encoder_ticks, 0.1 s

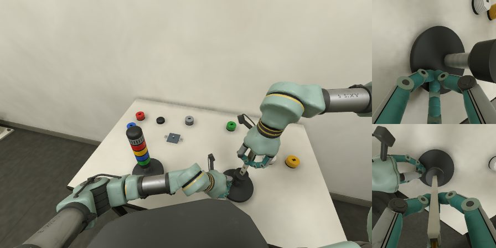R joints 105 63 -108 138 -118 97 -33, 336 -270 939, 0 2 -100, -21 -98 -2, 1, tips 0 -9 146, 11 6 146, -3 3 145. L joints 47 4 -87 105 -164 71 0, 335 -219 774, 13 -64 -76, 15 -74 65, 0, tips 0 6 146, 5 -2 146, -5 -2 146. Torso joints 352. Base. Head -10 45. Camera 104 -15 1388, 69 -12 -71, -18 -98 0
3241,2762,819,3615,704,3153,1668,1,0,-9,146,11,6,146,-3,3,145,2588,2091,1056,3240,177,2860,2049,0,0,6,146,5,-2,146,-5,-2,146,352,0,0,2048,1933,2561

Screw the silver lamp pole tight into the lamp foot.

3225,2765,840,3616,697,3166,1804,38,0,21,123,-25,-15,111,27,-17,112,2585,2089,1054,3232,178,2859,2048,50,0,-25,122,-33,19,106,32,19,107,351,0,0,2048,1934,2561
